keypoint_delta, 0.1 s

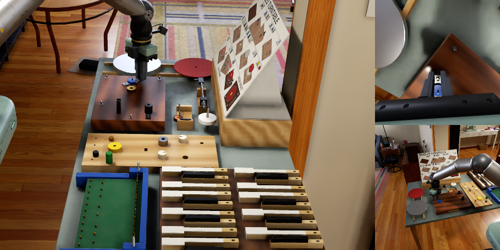R -116 847 1731, 0 100 0, 70 0 -72, 12. Base. Camera 1673, 2 51 86, 100 -5 0

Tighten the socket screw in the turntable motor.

R503500497517500497482500504 B500500500
